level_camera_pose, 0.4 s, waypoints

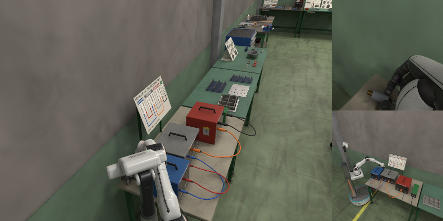R -311 1310 1198, 1 97 -23, -98 6 19, 5, tips 24 44 155, 27 77 158, 9 65 88, -14 61 79, -31 60 72. Base. Camera 1318, -1 52 85, 100 3 0
R422828550501597477402506519005t500500500i500500500m500500500r500500500l500500500 B500500500

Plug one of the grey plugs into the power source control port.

R422829550501597477402506520004t501500500m500500499r500500499l501500500
